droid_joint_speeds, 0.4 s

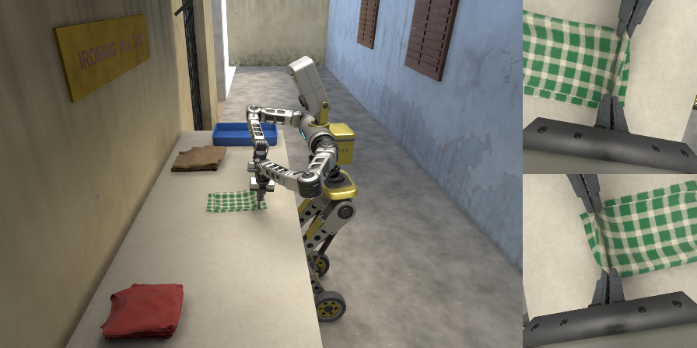R joints 96 18 -106 115 -100 57 9, 347 49 53, 9 32 -94, 100 -1 10, 3. L joints 85 66 -96 130 -94 64 -29, 347 172 54, 8 -32 -94, -100 1 -9, 2. Torso joints 347. Base. Camera 467 1630 923, -8 -89 -45, -100 9 -1

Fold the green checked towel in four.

[-0.12, -0.02, -0.09, 0.00, -0.17, -0.07, 0.08, 1.00, -0.07, -0.01, -0.15, 0.02, -0.17, -0.13, 0.04, 1.00, -0.001, 0.000, 0.000, 0.000]
